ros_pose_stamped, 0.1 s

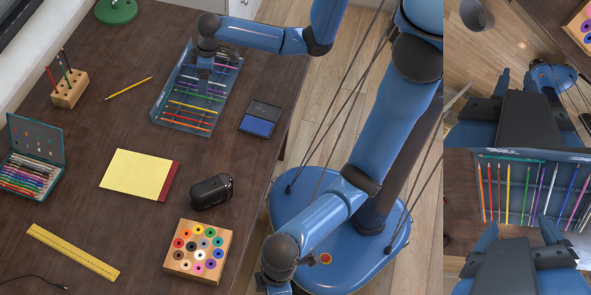R 447 -287 121, 13 1 -99, -23 -97 -4, 87. L 401 461 163, 3 7 -100, -1 -100 -7, 32. Base. Camera 564 850 1357, -8 -57 -82, -98 18 -2
right_pose: {position: {x: 0.4468, y: -0.2867, z: 0.1209}, orientation: {x: -0.991, y: 0.116, z: -0.062, w: 0.011}}
right_gripper: {position: 0.0870}
left_pose: {position: {x: 0.4010, y: 0.4610, z: 0.1629}, orientation: {x: -0.999, y: 0.004, z: -0.015, w: 0.033}}
left_gripper: {position: 0.0322}
base: {forward: 0.0000, left: 0.0000, turn_left: 0.000}

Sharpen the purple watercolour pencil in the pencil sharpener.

right_pose: {position: {x: 0.4751, y: -0.3217, z: 0.1168}, orientation: {x: -0.985, y: 0.161, z: -0.031, w: 0.053}}
right_gripper: {position: 0.0540}
left_pose: {position: {x: 0.4014, y: 0.4607, z: 0.1628}, orientation: {x: -0.999, y: 0.005, z: -0.014, w: 0.033}}
base: {forward: 0.0001, left: 0.0001, turn_left: 0.000}
